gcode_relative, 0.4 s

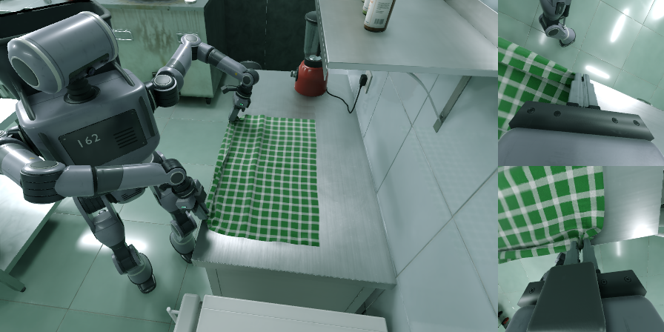R 430 145 929, 19 22 -96, 69 -72 -2, 12. L 59 525 930, -22 -35 -91, -85 52 1, 2. Camera 939 -52 1704, -55 42 -72, 61 79 -1

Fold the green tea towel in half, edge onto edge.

T1 G91 G1 X-6.7 Y-6.9 Z18.6 A0.0 B0.0 C0.0 S7.8
T2 G91 G1 X-6.8 Y-6.5 Z18.7 A0.0 B0.0 C0.0 S0.1
